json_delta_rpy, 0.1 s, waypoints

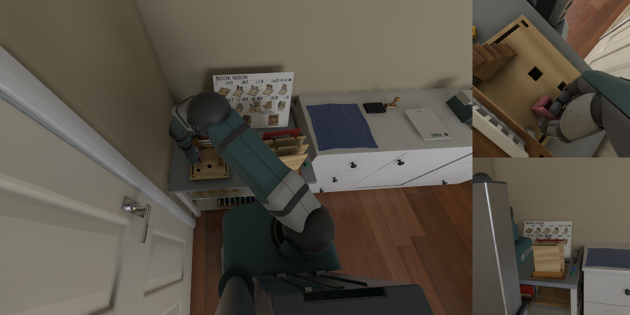R 481 344 830, 56 -1 -83, -83 -6 -56, 0, tips 18 44 122, 18 61 108, 6 44 74. Base. Head -3 61. Camera 5 169 1651, 48 -3 -88, -6 -100 0

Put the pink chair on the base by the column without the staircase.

{"arm": {"position": {"x": -0.2, "y": 0.0, "z": -4.1}, "thumb": {"thumb_x": 1.3, "thumb_y": 4.7, "thumb_z": -1.6}, "index": {"index_x": 0.2, "index_y": -2.4, "index_z": -0.8}, "middle": {"middle_x": -0.1, "middle_y": -0.1, "middle_z": -0.8}}, "head": {"pan": 0.8, "tilt": 0.1}}
